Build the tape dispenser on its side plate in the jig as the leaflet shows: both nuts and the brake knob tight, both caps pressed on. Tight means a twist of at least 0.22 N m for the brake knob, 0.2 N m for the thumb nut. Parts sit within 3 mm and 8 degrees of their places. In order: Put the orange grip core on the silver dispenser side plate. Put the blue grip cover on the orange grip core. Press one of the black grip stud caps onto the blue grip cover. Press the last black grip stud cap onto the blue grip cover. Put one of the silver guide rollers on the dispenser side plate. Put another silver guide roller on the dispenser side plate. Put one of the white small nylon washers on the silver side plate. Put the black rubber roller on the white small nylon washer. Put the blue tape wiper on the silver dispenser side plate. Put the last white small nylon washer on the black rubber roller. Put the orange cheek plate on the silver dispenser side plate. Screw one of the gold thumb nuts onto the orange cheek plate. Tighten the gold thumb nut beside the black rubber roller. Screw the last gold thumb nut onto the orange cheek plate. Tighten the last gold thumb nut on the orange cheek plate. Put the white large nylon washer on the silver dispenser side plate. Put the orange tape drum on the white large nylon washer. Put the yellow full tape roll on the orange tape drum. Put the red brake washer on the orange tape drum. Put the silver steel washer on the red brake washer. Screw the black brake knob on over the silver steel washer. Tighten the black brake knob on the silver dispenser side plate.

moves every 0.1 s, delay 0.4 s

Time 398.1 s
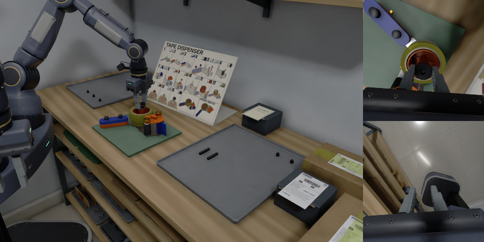C528 R417596361500600500406500466030e357510404 L458630522500600500563500578033e394527536

L497500500500542500500e500505512
L497500500500542500500e500506513
L497500499500543500500
L497500499500542500500
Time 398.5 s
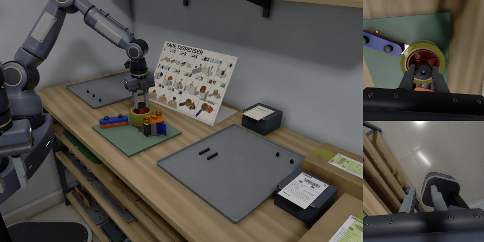C528 R417596361500600500406500466030e357510404 L458630522500600500595500533033e394528539

L496500499500542500500
L496499499500543500500
L496500499500543501500
L496500499499542501500
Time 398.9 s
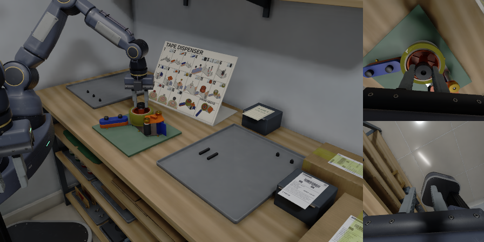C528 R417596361500600500406500466030e357509404 L458630522500600500598500481033e394530543

L496500499500542501500e501508512
L496500499500542501500
L496500500500543501500
L496500500500542501500
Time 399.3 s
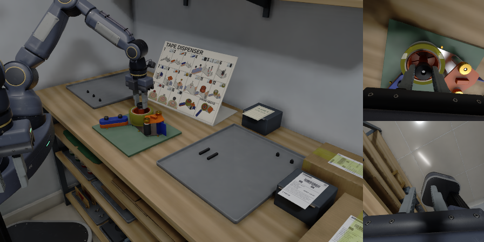C528 R417596361500600500406500466030e357509404 L458630522501600500569500428033e394532547

L496500500500542501500
L496500500500543501500
L497500500500543501500
L497500500501542501500e503510510
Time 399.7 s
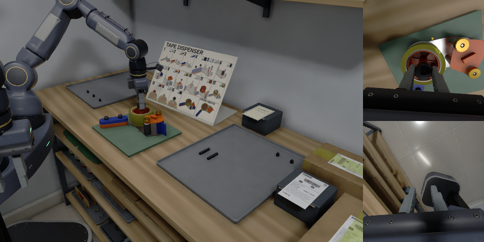C528 R417596361500600500406500466030e357510404 L458630522501600500517500401033e394534551

L497500501501542501500
L497500501500542501500
L497500501500542501500
L497500501500542501500
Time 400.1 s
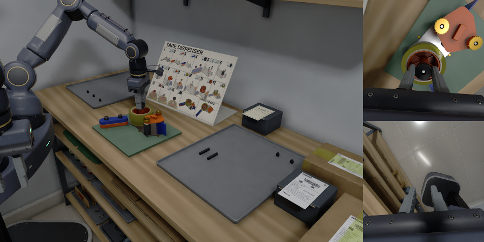C528 R417596361500600500406500466030e357510404 L458630522501600500451500413033e394537554

L498500501500543500500
L498500501501543500500
L498500501501542500500e502511509
L498500501500541500500
